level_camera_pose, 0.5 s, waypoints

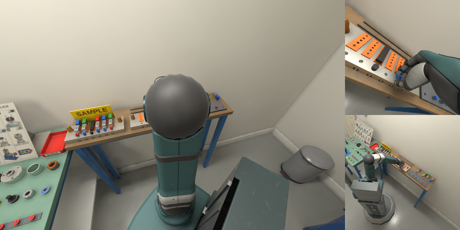R -49 547 558, -1 100 1, -9 -1 100, 8, tips 15 34 125, 25 56 126, 6 57 125. Base. Head -53 44. Camera 600, 0 69 72, 100 0 0
R488637390499600501491499600008t500500500i500500500m500500500 B500500500 E500500

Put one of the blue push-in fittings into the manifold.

R488637389500600500490500600028t500492500i499512500m500510500
